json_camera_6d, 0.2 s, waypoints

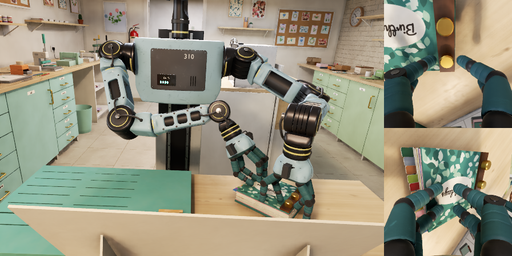R 189 144 764, 48 87 -10, 64 -43 -64, 14, tips 19 -15 131, 19 15 131, -19 15 131, -19 -15 131. L 235 189 651, -4 94 33, 73 25 -64, 27, tips 19 20 131, 19 -24 131, -19 -56 131, -19 56 131. Base. Camera 441, 4 -94 -33
{"right": {"position": [0.189, 0.144, 0.764], "rotation": [0.603, -0.242, 0.760, 0.636, -0.429, -0.642], "gripper": 0.014, "thumb": [0.019, -0.015, 0.131], "index": [0.019, 0.015, 0.131], "middle": [-0.019, 0.015, 0.131], "ring": [-0.019, -0.015, 0.131]}, "left": {"position": [0.235, 0.189, 0.651], "rotation": [0.687, -0.215, 0.694, 0.726, 0.255, -0.639], "gripper": 0.027, "thumb": [0.019, 0.020, 0.131], "index": [0.019, -0.024, 0.131], "middle": [-0.019, -0.056, 0.131], "ring": [-0.019, 0.056, 0.131]}, "base": [0.000, 0.000, 0.000]}

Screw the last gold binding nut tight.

{"right": {"position": [0.188, 0.155, 0.766], "rotation": [0.607, -0.238, 0.758, 0.639, -0.421, -0.644], "gripper": 0.027, "thumb": [0.019, -0.028, 0.135], "index": [0.019, 0.015, 0.131], "middle": [-0.019, 0.014, 0.131], "ring": [-0.019, -0.035, 0.134]}, "left": {"position": [0.240, 0.191, 0.648], "rotation": [0.475, -0.268, 0.838, 0.879, 0.189, -0.438], "gripper": 0.028, "thumb": [0.019, 0.020, 0.131], "index": [0.019, -0.024, 0.131], "middle": [-0.019, -0.056, 0.131], "ring": [-0.019, 0.056, 0.131]}, "base": [0.000, 0.000, 0.000]}
